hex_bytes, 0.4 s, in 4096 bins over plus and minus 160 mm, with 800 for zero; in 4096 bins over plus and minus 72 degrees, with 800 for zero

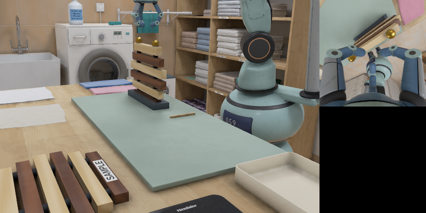R -56 51 1300, -1 100 0, 62 0 79, 38, tips 0 -27 133, 24 13 133, -24 14 132. Base. Camera 363, 0 28 96, 100 -1 0

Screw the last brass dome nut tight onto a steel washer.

59E6B28C87FB7F8351B9F800800800800800800800800800800800800
